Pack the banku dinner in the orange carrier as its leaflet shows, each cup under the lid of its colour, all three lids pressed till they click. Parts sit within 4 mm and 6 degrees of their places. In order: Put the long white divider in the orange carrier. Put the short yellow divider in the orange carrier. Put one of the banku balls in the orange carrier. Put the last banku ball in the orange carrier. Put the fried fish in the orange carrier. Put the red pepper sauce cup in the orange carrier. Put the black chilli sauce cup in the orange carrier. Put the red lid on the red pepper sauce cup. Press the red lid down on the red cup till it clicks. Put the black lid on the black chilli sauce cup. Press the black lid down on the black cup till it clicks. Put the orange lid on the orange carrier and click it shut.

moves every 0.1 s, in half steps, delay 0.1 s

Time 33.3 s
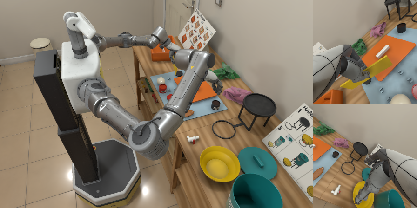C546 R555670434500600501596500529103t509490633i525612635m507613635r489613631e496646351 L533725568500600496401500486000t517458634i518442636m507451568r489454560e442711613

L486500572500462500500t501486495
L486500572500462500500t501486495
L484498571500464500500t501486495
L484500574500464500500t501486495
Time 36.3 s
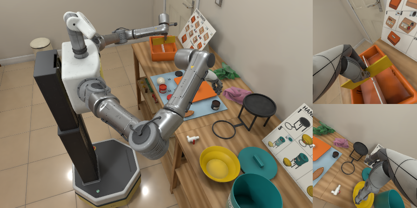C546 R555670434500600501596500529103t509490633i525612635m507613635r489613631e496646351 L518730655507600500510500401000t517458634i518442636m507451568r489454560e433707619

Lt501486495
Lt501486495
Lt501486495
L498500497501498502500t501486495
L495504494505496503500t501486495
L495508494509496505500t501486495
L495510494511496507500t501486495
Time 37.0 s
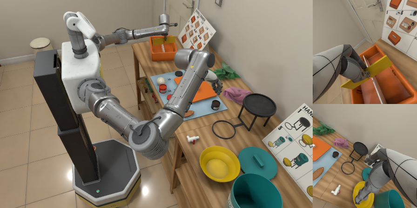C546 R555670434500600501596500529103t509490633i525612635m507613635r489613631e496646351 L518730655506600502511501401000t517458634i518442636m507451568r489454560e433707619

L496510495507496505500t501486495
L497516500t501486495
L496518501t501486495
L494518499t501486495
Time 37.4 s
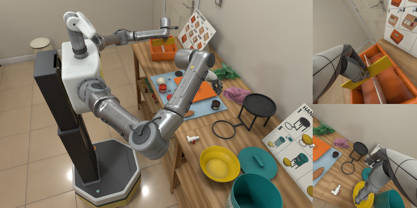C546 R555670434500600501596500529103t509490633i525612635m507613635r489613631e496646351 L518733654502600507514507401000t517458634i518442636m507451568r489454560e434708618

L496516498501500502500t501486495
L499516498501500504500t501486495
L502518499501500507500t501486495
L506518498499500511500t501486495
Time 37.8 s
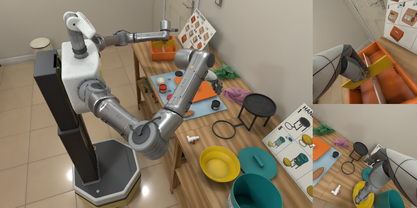C546 R555670434500600501596500529103t509490633i525612635m507613635r489613631e496646351 L517737655501600507514507401000t517458634i518442636m507451568r489454560e434710617

L504516499499500511500t501487495
L500508500t501487495i503515494
Lt501487495
L497498500t501486495
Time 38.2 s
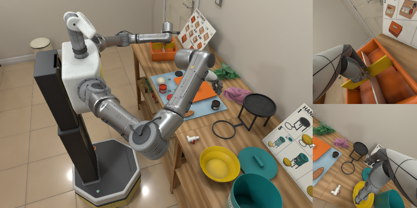C546 R555670434500600501596500529103t509490633i525612635m507613635r489613631e496646351 L518741654494600507513508401000t517458634i518443636m507451568r489454560e437710616

Lt501486496i502514495
Lt501486496
L499498498t501486495
L499498498500496500500t501486495i501514494
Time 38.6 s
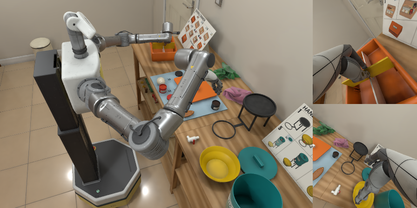C546 R555670434500600501596500529103t509490633i525612635m507613635r489613631e496646351 L518741655494600507513508401000t517458634i519443636m507451568r489454560e437710616

L497498500502488503500t501486495
L497498500502486503500t501487495
L499500498t501487495
L497504500t501486495
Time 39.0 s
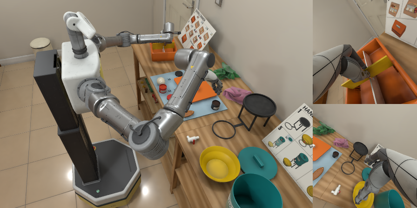C546 R555670434500600501596500529103t509490633i525612635m507613635r489613631e496646351 L518741655492599507520509402000t517458634i518443636m507451568r489454560e440710615

L497506500
L497508500t501486496
L499510498t501486496
L498498501t501486496
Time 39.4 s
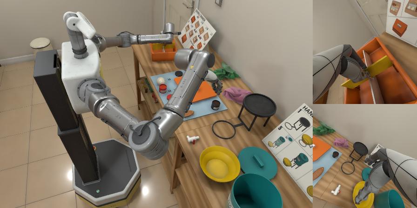C546 R555670434500600501596500529103t509490633i525612635m507613635r489613631e496646351 L518742655492599508520509403000t517458634i518443636m507451568r489454560e440711614

L498498501t501487495
Lt501486495
Lt501487495
hold
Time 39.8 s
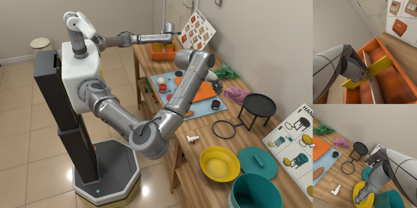C546 R555670434500600501596500529103t509490633i525612635m507613635r489613631e496646351 L518742655492599507520509402000t517458634i518442636m507451568r489454560e440711614

hold
L497496500
L497494500
Lt501486495
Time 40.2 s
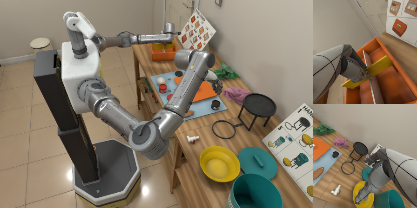C546 R555670434500600501596500529103t509490633i525612635m507613635r489613631e496646351 L518742655492599507520509402000t517458634i518442636m507451568r489454560e440711614

hold
L499496498
hold
hold
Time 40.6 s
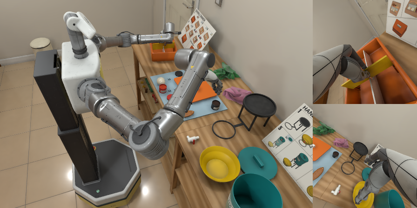C546 R555670434500600501596500529103t509490633i525612635m507613635r489613631e496646351 L518741655492599507520509402000t517458634i518442636m507451568r489454560e440711614

L497498500500506500500
L497498500498510501500
L496498498498508501500t501486495
L496500498t501486495
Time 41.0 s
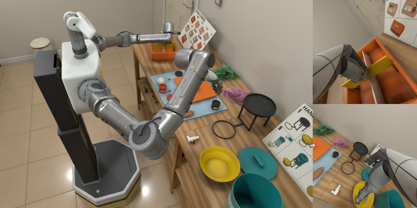C546 R555670434500600501596500529103t509490633i525612635m507613635r489613631e496646351 L518741655492599507516508402000t517458634i518442636m507451568r489454560e439710615

L497504500t501486495
L499508498t501486495
L499510498t501486495
L499510498t501486495
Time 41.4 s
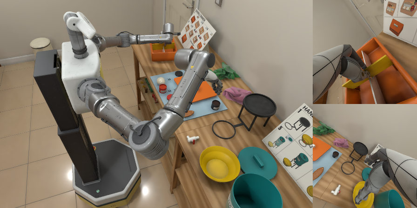C546 R555670434500600501596500529103t509490633i525612635m507613635r489613631e496646351 L518743654492599507515508401000t517458634i518442636m507451568r489454560e439711615

L499508498t501486495
L497506500t501486495
L497506500t501486495
L496508498t501486495
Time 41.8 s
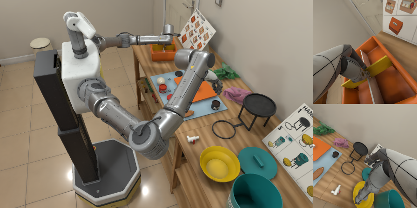C546 R555670434500600501596500529103t509490633i525612635m507613635r489613631e496646351 L518745655492599507515508401000t517458634i518442636m507451568r489454560e438712614

L496508498t501486495
L497508500t501486495
L499508498t501486495
L499508498t501486495
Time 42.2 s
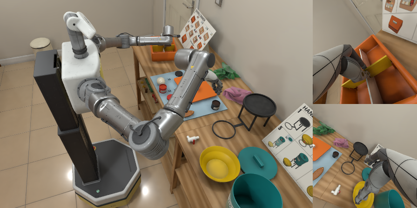C546 R555670434500600501596500529103t509490633i525612635m507613635r489613631e496646351 L518747654492599507515508401000t517458634i518442636m507451568r489454560e438713614

L499508498t501486495
L497508500t501486495
L497508500t501486495
L499508498t501486495
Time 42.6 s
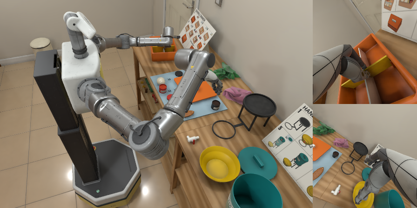C546 R555670434500600501596500529103t509490633i525612635m507613635r489613631e496646351 L518749654492599507515508401000t517458634i518442636m507451568r489454560e438714614

L499508498t501486495
L497508500t501486495
L497508500t501486495
L497506500t501486495
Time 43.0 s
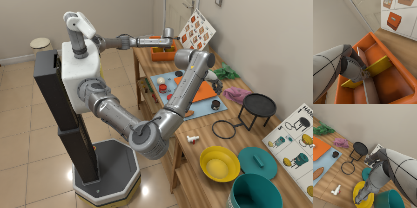C546 R555670434500600501596500529103t509490633i525612635m507613635r489613631e496646351 L518752654492599507515508401000t517458634i518442636m507451568r489454560e438715613

L497502500t501486495
Lt501486495
Lt501486496
Lt501486495
Lt501490496i502511496
Lt500497499i500504499
Lt500501500i500499500
hold
Li500499500
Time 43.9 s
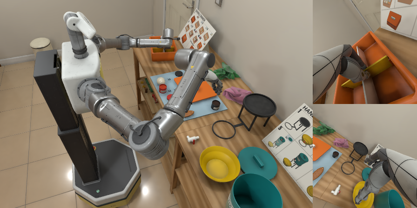C546 R555670434500600501596500529103t509490633i525612635m507613635r489613631e496646351 L518753655492599507515508401000t517460634i517441636m507451568r489454560e438715613

Lt500501500
Lt500503500i500497500
Lt499506499i499493499m500501503r500501503
Lt499504500m500501504r500501506
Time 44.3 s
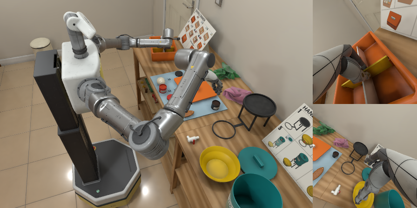C546 R555670434500600501596500529103t509490633i525612635m507613635r489613631e496646351 L518753655492599507515508401001t516462634i518439636m507451568r489454560e438715613

Lt500502500i499496500m500501508r500501506
Lm500500505r500501506
Lm500499504r500501505
Lm500500502r500501504
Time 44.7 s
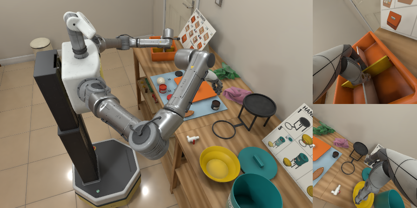C546 R555670434500600501596500529103t509490633i525612635m507613635r489613631e496646351 L518753655492599507515508401006t516465634i517434636m507452575r489455568e438715613

Lm499500502
L499496498m499500502
L500484497m500500502
L500468497m500500502
L499448496e509476508
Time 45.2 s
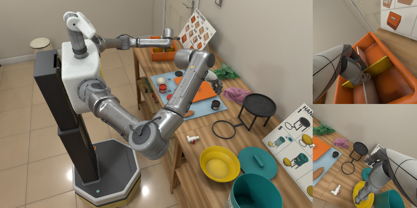C546 R555670434500600501596500529103t509490633i525612635m507613635r489613631e496646351 L518751654492599507515508401006t516465634i517434636m507452578r489456571e438715613

L498436497m500501501e510470510
L497436500e512472509
L498446501
L499468498
